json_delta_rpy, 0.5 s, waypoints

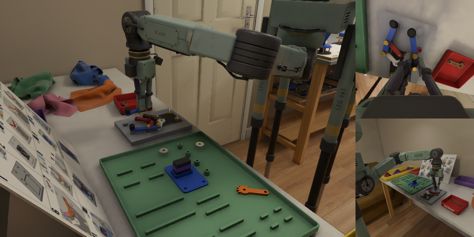R 569 -344 79, 0 0 -100, -7 -100 0, 14. Camera 1118 265 436, -68 -57 -45, -64 76 1

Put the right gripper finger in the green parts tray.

{"arm": {"position": {"x": 7.6, "y": 115.3, "z": 13.4}, "rotation": {"roll": -0.3, "pitch": -0.2, "yaw": 34.9}, "grip": 0.10}}
